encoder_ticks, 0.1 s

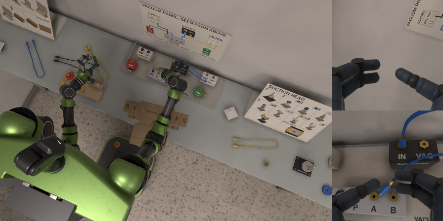R joints 1 21 89 48 -80 74, 715 -136 85, 60 12 -79, 10 -99 -7, 22, tips 0 -20 130, 12 19 131, -12 19 131. L joints 20 -17 134 52 -51 -35, 534 249 323, 84 -16 52, 46 -30 -84, 23, tips 0 20 130, 12 -19 130, -12 -19 131. Torso joints 639. Base. Camera 170 -328 1438, 21 8 -97, 39 -92 0
2062,2287,3055,2597,1138,2895,22,0,-20,130,12,19,131,-12,19,131,2277,1850,3576,2643,1467,1649,23,0,20,130,12,-19,130,-12,-19,131,639,0,0,2048

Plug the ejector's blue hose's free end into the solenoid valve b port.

2000,2352,3017,2422,1130,3170,22,0,-20,130,12,19,131,-12,19,131,2277,1850,3577,2643,1467,1648,23,0,21,129,12,-19,130,-12,-20,130,639,0,0,2048
